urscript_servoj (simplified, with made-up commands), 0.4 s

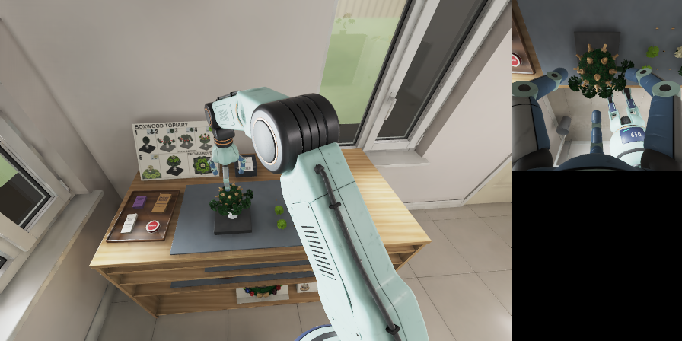R joints -8 40 72 0 65 144, 605 89 1049, 0 0 -100, -71 -70 0, 94, tips 0 -55 146, 47 27 147, -48 27 147. Torso joints 323. Base. Head -20 42. Camera 49 181 1581, 70 -25 -67, -34 -94 0
servoj([-0.1464, 0.6977, 1.2526, -0.0084, 1.1289, 2.5149])
rq_move(86)
set_thumb([0.000, -0.055, 0.146])
set_index([0.047, 0.027, 0.147])
set_middle([-0.048, 0.027, 0.147])
set_torso([0.323])
set_base([0.000, 0.000, 0.0000])
set_head([-0.3485, 0.7342])

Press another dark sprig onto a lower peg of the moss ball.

servoj([-0.1310, 0.6752, 1.2687, -0.0074, 1.1287, 2.4993])
set_middle([-0.049, 0.028, 0.147])
set_torso([0.322])
set_base([-0.001, 0.000, 0.0001])
set_head([-0.3464, 0.7350])
